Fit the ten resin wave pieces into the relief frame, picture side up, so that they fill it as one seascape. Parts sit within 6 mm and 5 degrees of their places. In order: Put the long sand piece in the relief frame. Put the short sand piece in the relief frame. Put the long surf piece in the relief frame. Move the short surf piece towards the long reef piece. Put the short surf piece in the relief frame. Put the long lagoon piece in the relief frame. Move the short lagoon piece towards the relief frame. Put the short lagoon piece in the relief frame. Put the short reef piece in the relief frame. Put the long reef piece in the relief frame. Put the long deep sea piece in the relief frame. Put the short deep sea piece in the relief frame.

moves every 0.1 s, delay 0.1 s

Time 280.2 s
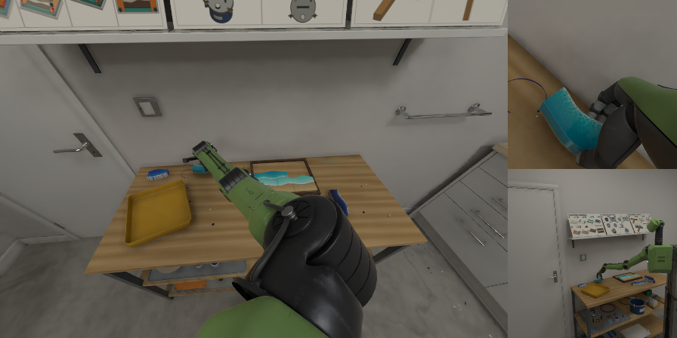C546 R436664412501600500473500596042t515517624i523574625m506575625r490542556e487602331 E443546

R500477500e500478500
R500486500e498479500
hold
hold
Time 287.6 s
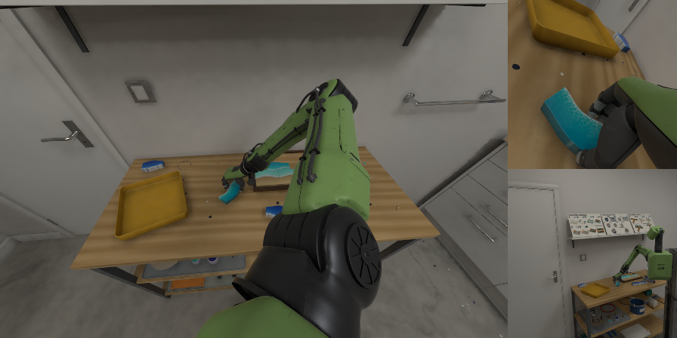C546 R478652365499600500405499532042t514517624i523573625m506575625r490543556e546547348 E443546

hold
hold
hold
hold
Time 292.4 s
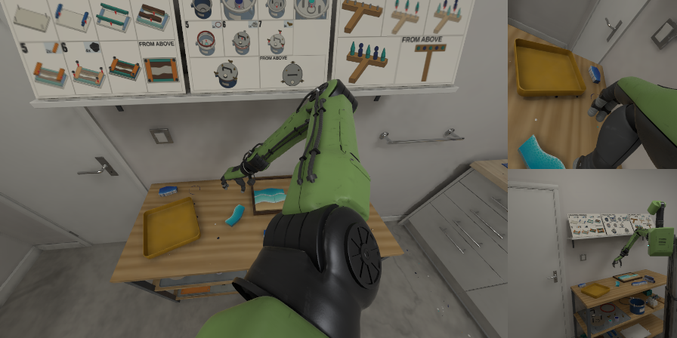C546 R479652365499600500405499532061t515508625i523585626m507585625r490540566e546547348 E443546

hold
R501500502500503501500t500498500i500502500m500502500
R504501504500507503500i500503500
R507503507500512505500m500502500
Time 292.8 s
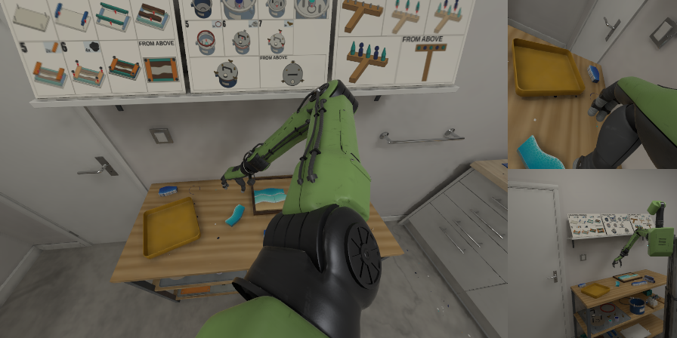C546 R479652366498600500406498534063t515507625i523586626m507586625r490540566e547548348 E443546

R509504510500515506500
R510504511500517506500
R510505511500517506500
R510505510500517506500
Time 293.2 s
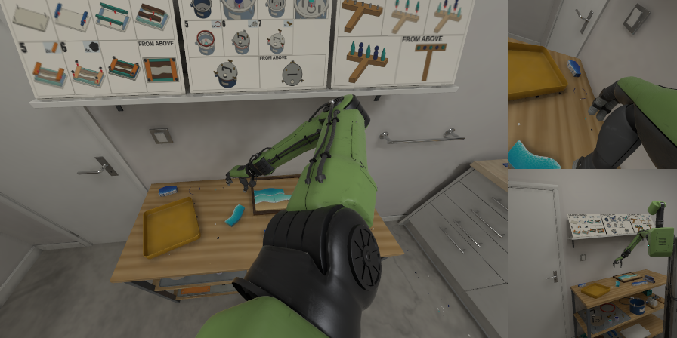C546 R482654370490600501416491554066t515507625i523587626m507587625r490540566e555554344 E443546

R509505510500517506500
R509505510500517506500
R508506509500517506500
R508507510499517506500
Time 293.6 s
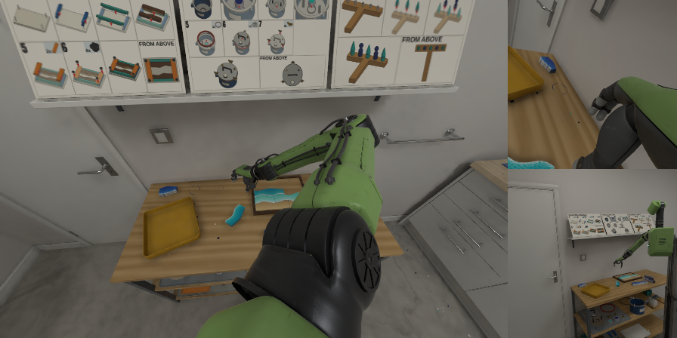C546 R485656374482598504432485572066t515507625i523587626m507587625r490540566e564564339 E443546

R508507510499517506500
R509507510499517506500
R509508509499517506500
R509509508499517506500
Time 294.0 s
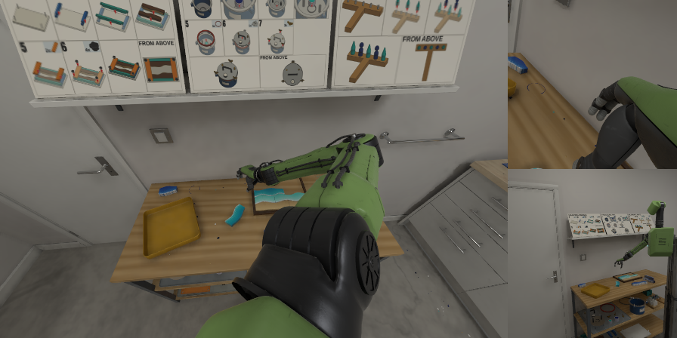C546 R489659379475597508453481586066t515507625i523588626m507587625r490540566e569574333 E443546

R508510508499517505500
R506511508498517505500
R505511507498517505500
R504511507498518505500
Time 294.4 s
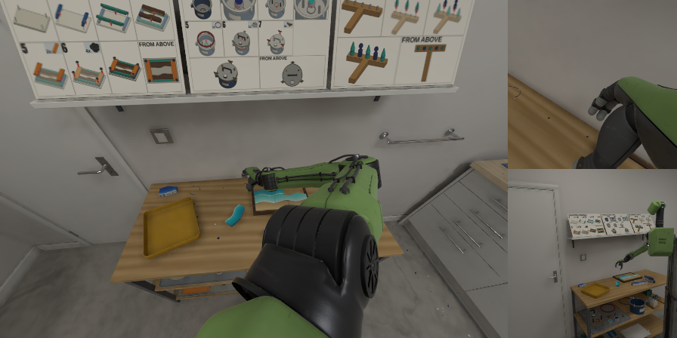C546 R491663382470595512477480595066t515507625i523588626m507587625r490540566e571586326 E443546

R504510507498518505500
R504511506497517505500
R503511506497517505500
R502512505497517504500
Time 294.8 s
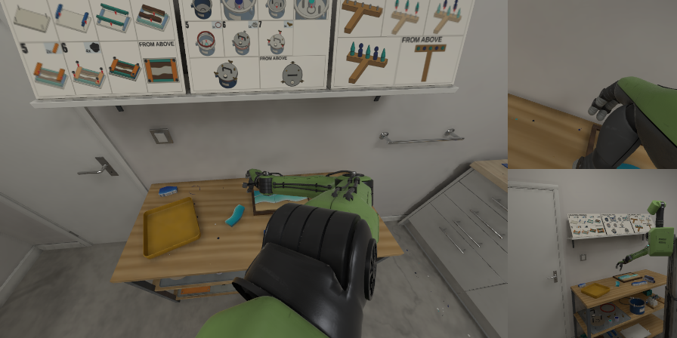C546 R493668385467593516502484599066t515507625i523588626m507587625r490540566e570597321 E443546

R501511505497517504500
R501511504496517504500
R501510504496517504500
R500510503496517504500
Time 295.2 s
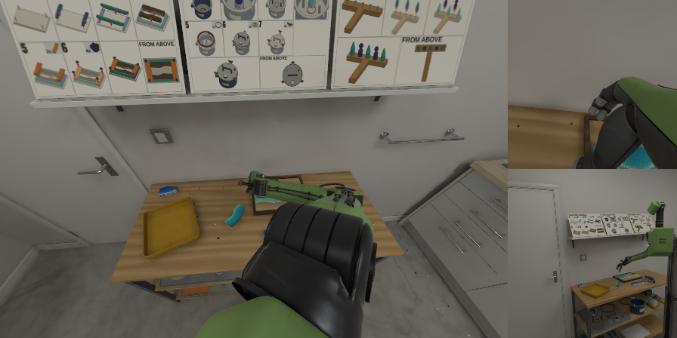C546 R494673387466592519527490596066t515507625i523588626m507587625r490540566e565607316 E443546

R500511503496517504500
R500512502496517504500
R500511502495517503500
R499511501495517502500
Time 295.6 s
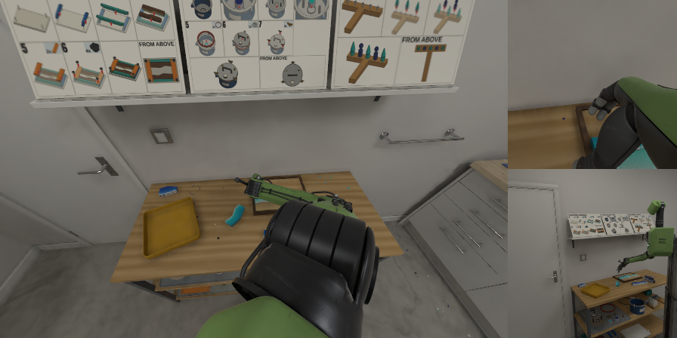C546 R494677389465591522549498587066t515507625i523588626m507587625r490540566e558614314 E443546

R498512500495517502500
R498512500495517502500
R497512500495517502500
R496511499494517502500
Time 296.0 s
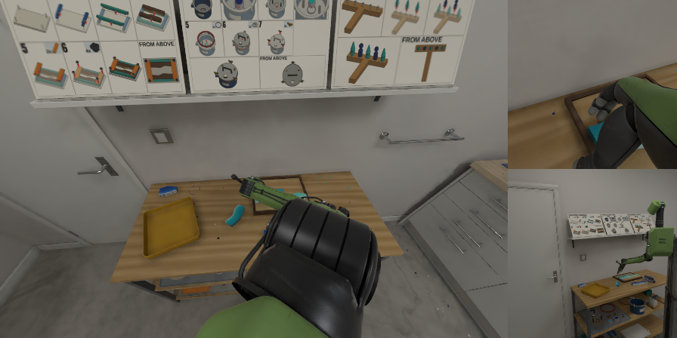C546 R493682389467592523569506573066t515507625i523588626m507587625r490540566e549620312 E443546

R494511497494517502500
R493510496494517501500
R493509495494517501500
R493508495494517500500
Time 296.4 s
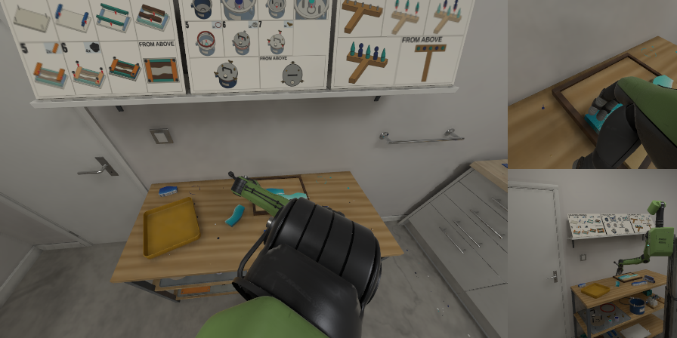C546 R491687388470593522584514553066t515507625i523588626m507587625r490540566e538624312 E443546

R493508494494516500500
R492508493493516499500
R492508492493517499500
R491506491493517499500
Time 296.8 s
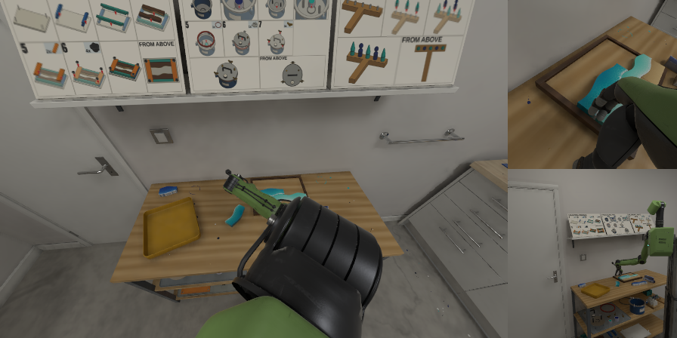C546 R488691386475595520593518531066t515507625i523588626m507587625r490540566e527625314 E443546

R491505490493517498500
R491504488493516498500
R490504487493516497500
R490504485493516496500
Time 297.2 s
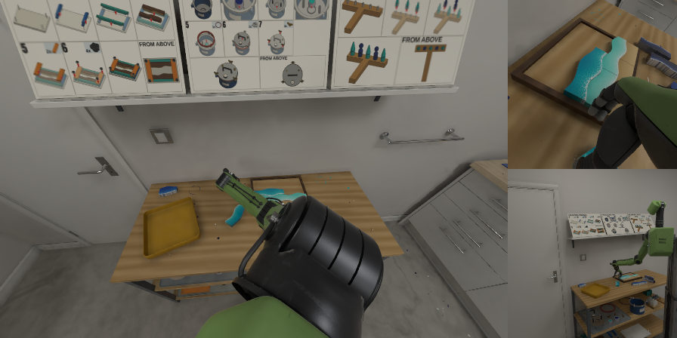C546 R485693381482597516598518506066t515507625i523588626m507587625r490540566e516625316 E443546

R490502484492516496500
R491501482492516495500
R491500481493515494500
R491499480493513494500
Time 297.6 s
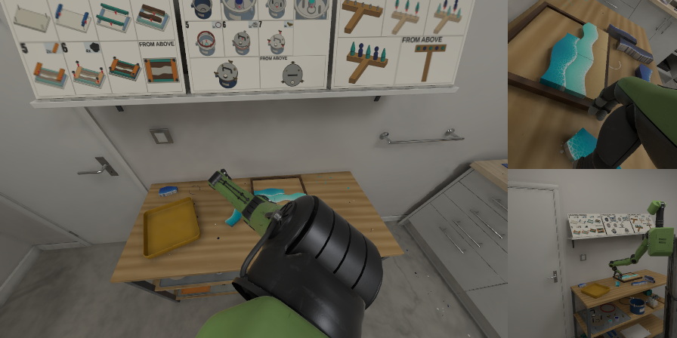C546 R481694374491599508598511482066t515507625i523588626m507587625r490540566e504622318 E443546

R491498481494511494500
R494498485495508495500
R496499489496506496500
hold
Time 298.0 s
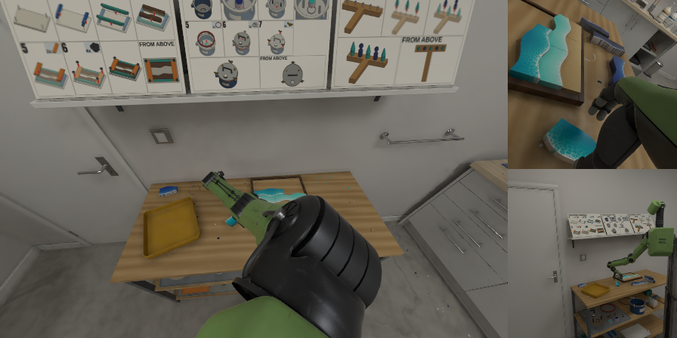C546 R479694367498600501595502468066t515507625i523588626m507587625r490540566e496619319 E443546

R499500498
hold
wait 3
R501500501
hold
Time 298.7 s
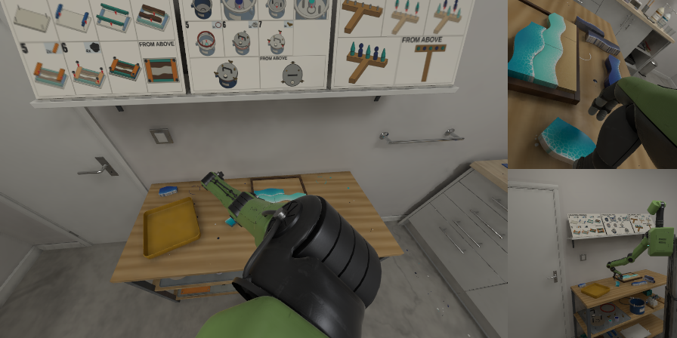C546 R478694366500600500594500466066t515507625i523588626m507587625r490540566e494618319 E443546

hold
hold
R500503500e500504500
R500509500e500510500
R500518500e499517500
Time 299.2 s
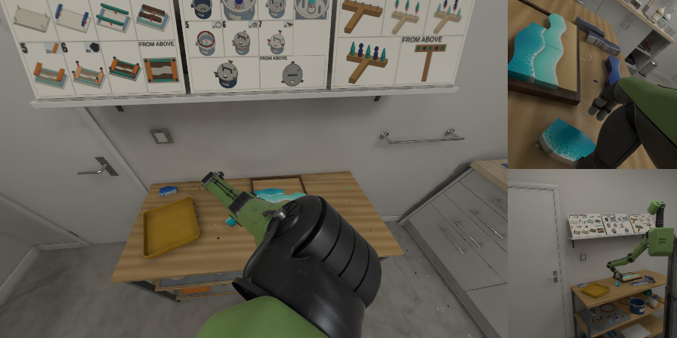C546 R479694366500600500594500466066t515507625i523588626m507587625r490540566e494618319 E443546

R500523500e499520500
R499524500e498521501
R499520500e500522500
R499513500e501518500
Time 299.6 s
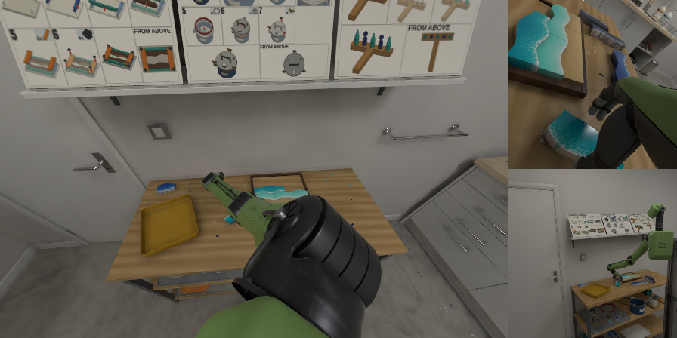C546 R479694366499600500594500466066t515507625i523588626m507587625r490540566e493617319 E443546

hold
hold
hold
hold
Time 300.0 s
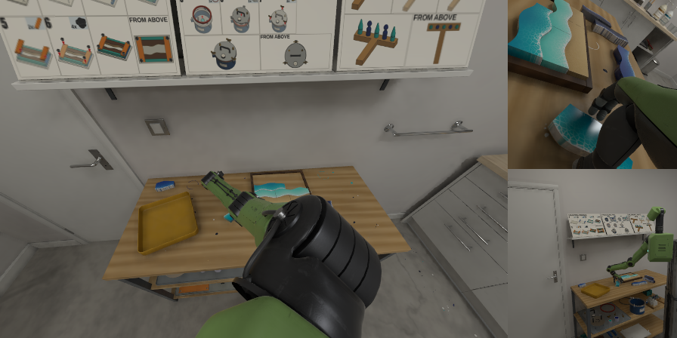C546 R479693366500600500594500466066t515507625i523588626m507587625r490540566e494618319 E443546

hold
Rt500508500i500493500m500492500
Rt500511500i500489500m500488500
Rt500511500i500489500m500488500
Rt500510500i500488500m500489500
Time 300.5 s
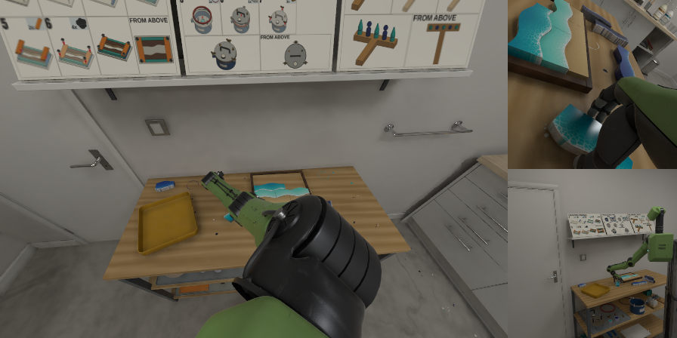C546 R479693366500600500594500466052t515513625i523581626m507580626r490540566e494618319 E443546

Rt500497500i500498500m500499500
Rt501513498i499494499m499494498r500500499
Rt502530492i499488497m499488495r500500497
Rt504541486i498482495m499482493
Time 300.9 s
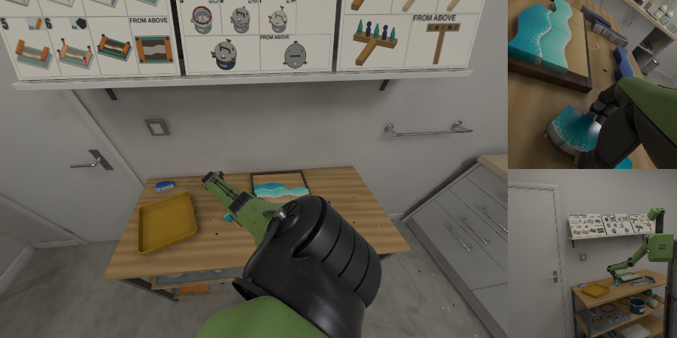C546 R479693366500600500594500466045t515515625i523575626m506575626r490540566e494618319 E443546

Rt504539487r500500497
Rt503539487i498478495m500479493r500500497
hold
Rr500500497
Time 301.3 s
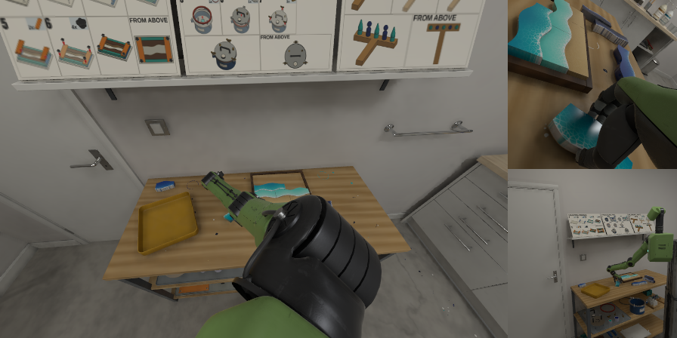C546 R479693366500600500594500466042t516518624i523575625m506575625r490540561e494618319 E443546

hold
Rt503537488i498480495m499481494r500501497
Rt503535489i498481495
Rt502534489m499482494
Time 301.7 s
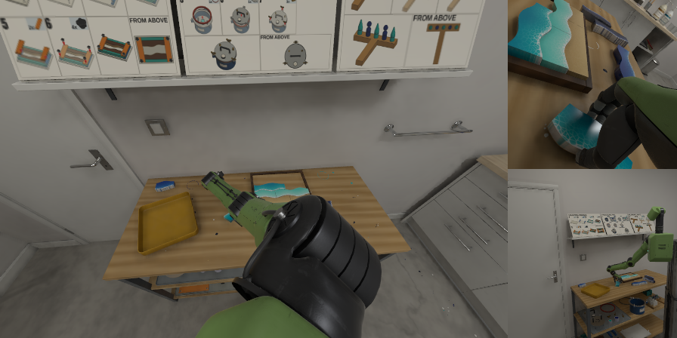C546 R479693366500600500594500466042t515518624i524575626m507574625r490540558e494618319 E443546

Rt502533490i498482496r500501499
Rm499483494
hold
R500498500r499502499
R500491500e500491500
R500482500e500482500
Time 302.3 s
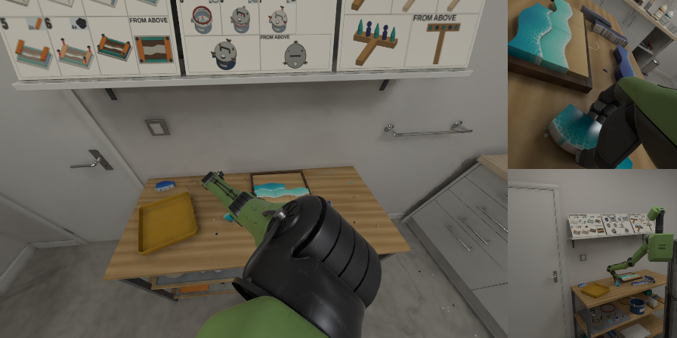C546 R479693366500600500594500466042t515517624i523575626m506574625r490542556e494618319 E443546

R500474500e501477500
R500472499e502479499
R500473499e502479499
R500477500e499477500
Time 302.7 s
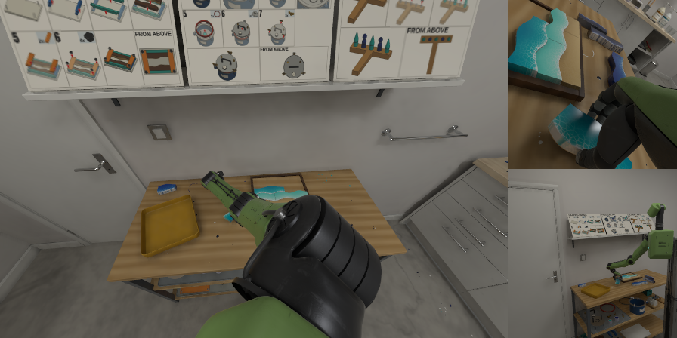C546 R479692367500600500594500466042t515517624i523575626m506574625r489544555e495618319 E443546

R500485500e497477501
hold
hold
hold
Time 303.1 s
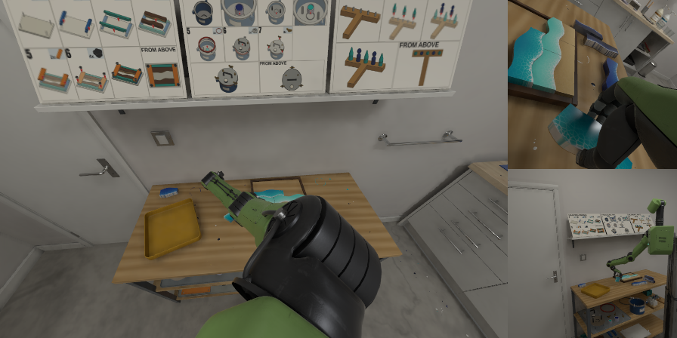C546 R479694366500600500594500466042t515517624i523575626m506574625r489544555e494618319 E443546

hold
hold
B500500503
B499500513
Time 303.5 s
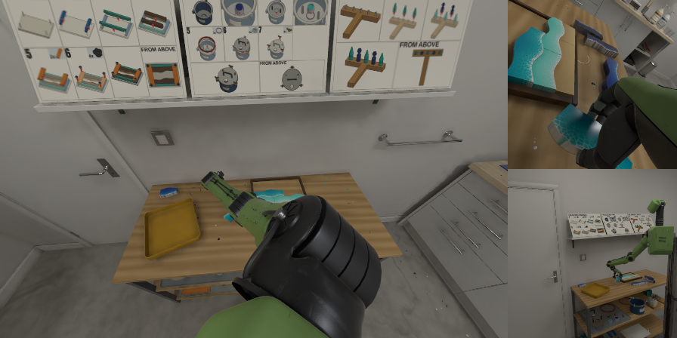C546 R479693366500600500594500466042t515517624i523575626m506574625r489544555e494618319 E443546

B497500529
B496500546
R498499498 B495500560
B494500569
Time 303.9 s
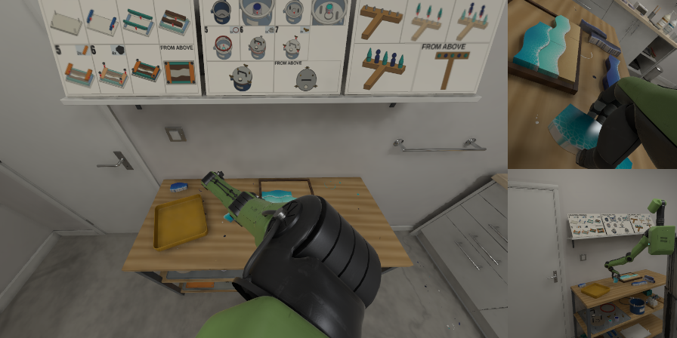C546 R478693366499600500594500466042t515517624i523575626m506574625r489544555e495618319 E443546

B493500573
B494500572
B495500566
B495500556
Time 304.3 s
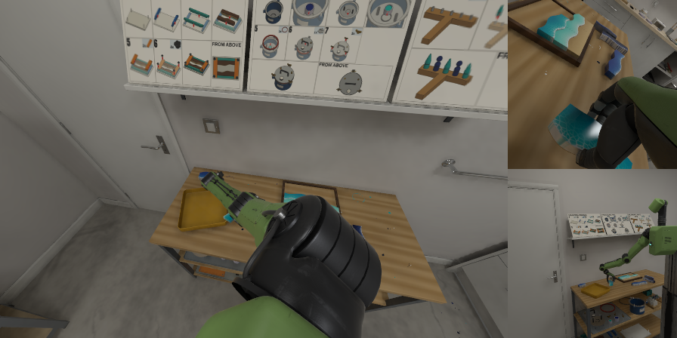C546 R478693366500600500594500466042t515517624i523575626m506574625r489544555e496618319 E443546

B496500541
B498500524
R501499501
R501500502t502534490
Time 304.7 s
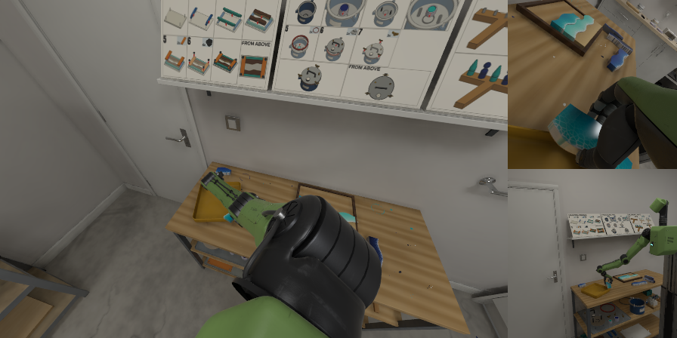C546 R479693366500600500594500466042t515517624i523575626m506574625r489544555e494618319 E443546

hold
hold
hold
hold
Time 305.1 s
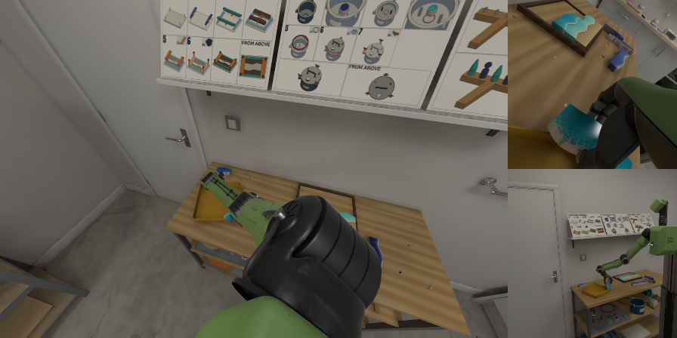C546 R479693366500600500594500466042t515517624i523575626m506574625r489544555e494618319 E443546

hold
hold
hold
hold
hold
